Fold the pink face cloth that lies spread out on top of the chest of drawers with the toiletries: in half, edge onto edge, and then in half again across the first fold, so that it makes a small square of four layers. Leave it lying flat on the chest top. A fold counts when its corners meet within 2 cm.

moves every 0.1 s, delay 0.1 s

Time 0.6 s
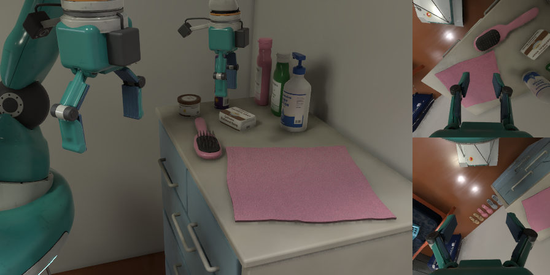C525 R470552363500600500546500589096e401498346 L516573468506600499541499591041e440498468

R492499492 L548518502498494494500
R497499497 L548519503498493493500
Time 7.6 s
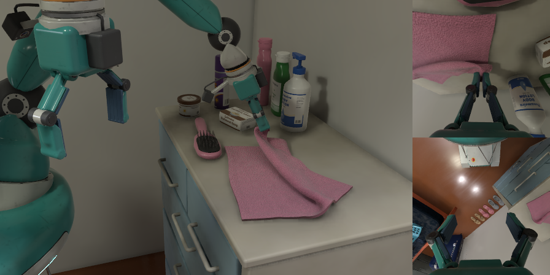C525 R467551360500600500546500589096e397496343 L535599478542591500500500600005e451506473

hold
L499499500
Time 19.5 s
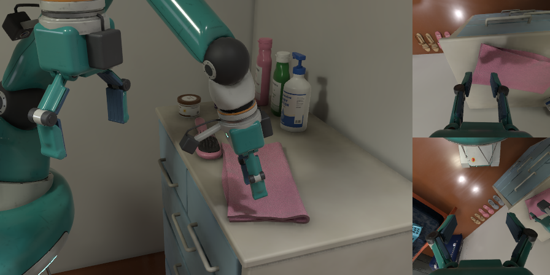C525 R467551360500600500546500589096e397496343 L523596407524597505486499599038e460505444

L500499497499510503500
L499499499499505502500
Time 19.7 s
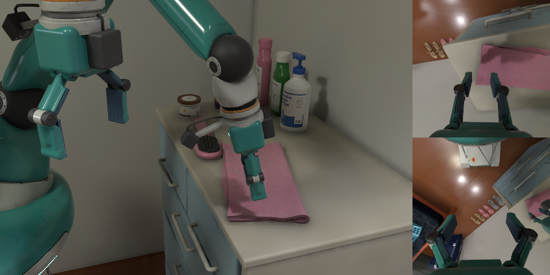C525 R467552359500600500546500589096e397496343 L523596406522597502494500600038e460505445

hold
L500498500
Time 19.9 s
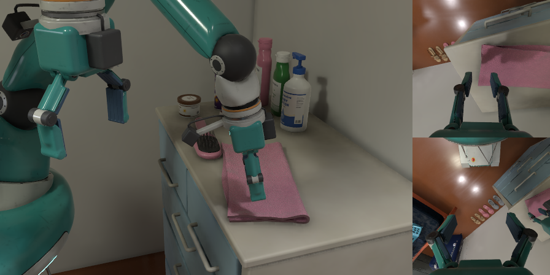C525 R467552360500600500546500589096e397496343 L523596406520598500498500600038e461506445

L500498500
L500499500
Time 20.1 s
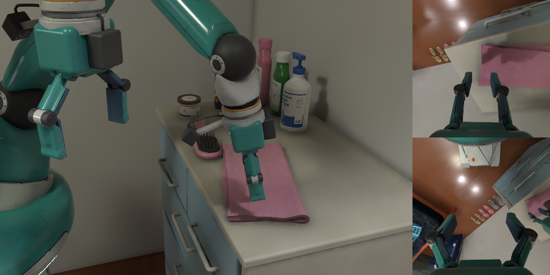C525 R467551360500600500546500589096e397496343 L523596406520598500498500600038e461506445

L505507505500501500500
L513517512500502500500
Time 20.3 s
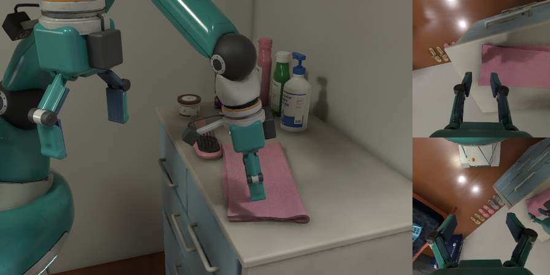C525 R467551359500600500546500589096e397496343 L524597406521598500499500600038e462506445

L516525515500502500500
L514528512500502500500
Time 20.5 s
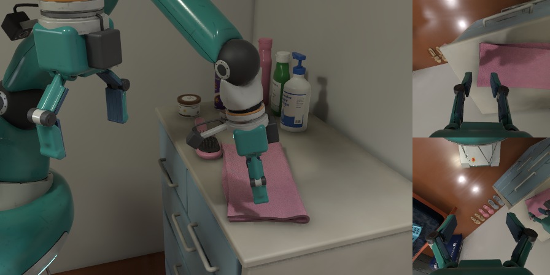C525 R467551360500600500546500589096e397496343 L527602409520598500500500600038e465509445

L508523507
L502514503
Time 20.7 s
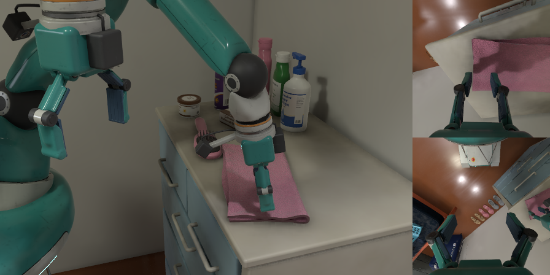C525 R467552360500600500546500589096e397496343 L529607411520598499501500600038e467511445

L500506502
L500501501
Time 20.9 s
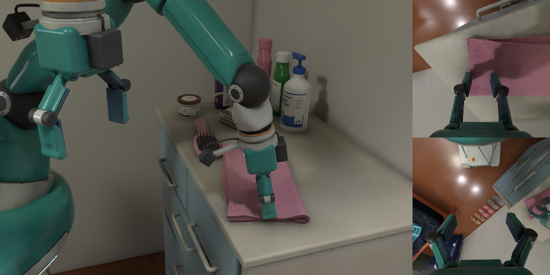C525 R467552360500600500546500589096e397496343 L530610412520598499502500600038e469513445

hold
hold
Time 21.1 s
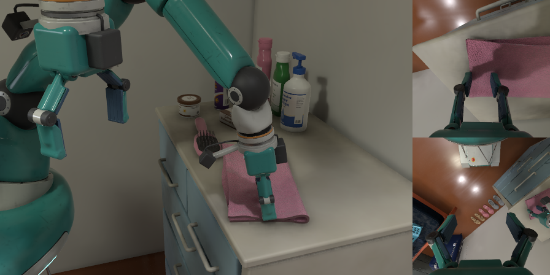C525 R467551360500600500546500589096e397496343 L530611412520598499502500600038e469513445

L499499500500500499490
L499499500500500499490
